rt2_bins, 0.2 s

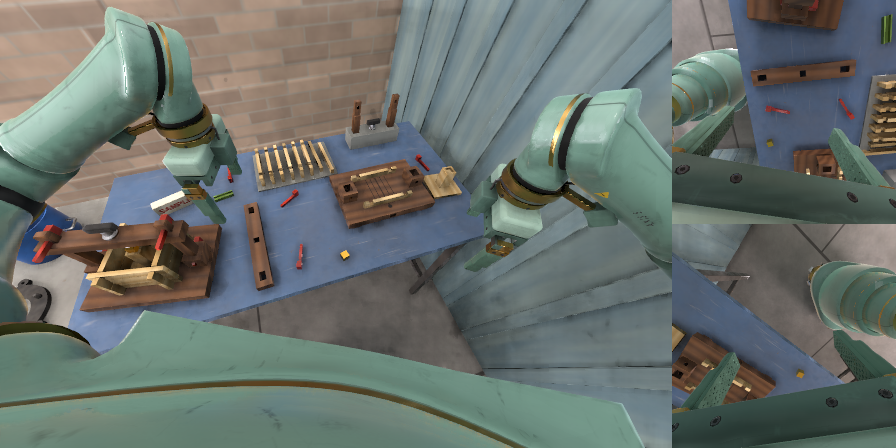R 361 -200 263, 1 0 -100, -98 17 0, 110. L 359 261 296, 0 0 -100, 99 17 0, 110. Base. Camera 117 12 614, 54 9 -84, 17 -99 0

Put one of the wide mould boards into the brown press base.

0 128 128 128 128 128 128 0 128 128 128 128 128 128 0 148 127 125
